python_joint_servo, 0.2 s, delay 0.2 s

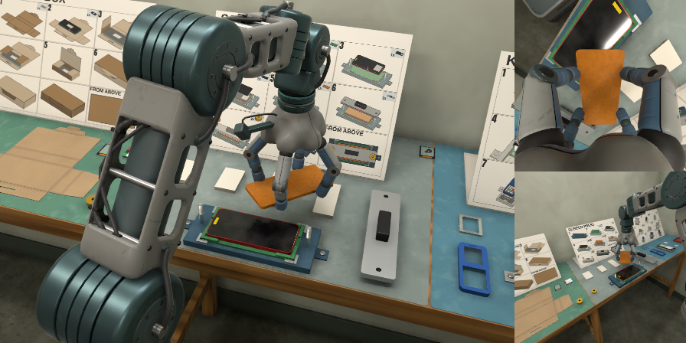R joints -11 7 28 86 0 66 -12, 653 62 89, 0 0 -100, 96 28 0, 95, tips 0 -56 157, 56 0 157, 0 58 157, -57 0 157. Torso joints 504. Camera 21 -275 647, 67 43 -60, 55 -83 2
arm.servo_j([-0.186, 0.114, 0.484, 1.498, -0.003, 1.158, -0.206])
arm.gripper.move(0.095)
arm.move_thumb(0.000, -0.056, 0.157)
arm.move_index(0.056, 0.000, 0.157)
arm.move_middle(0.000, 0.058, 0.157)
arm.move_ring(-0.057, 0.000, 0.157)
torso.move(0.504)

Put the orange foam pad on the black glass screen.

arm.servo_j([-0.240, 0.159, 0.397, 1.633, 0.010, 1.116, 0.032])
arm.gripper.move(0.080)
arm.move_thumb(0.000, -0.049, 0.156)
arm.move_index(0.043, 0.004, 0.156)
arm.move_middle(-0.004, 0.041, 0.155)
arm.move_ring(-0.039, 0.004, 0.154)
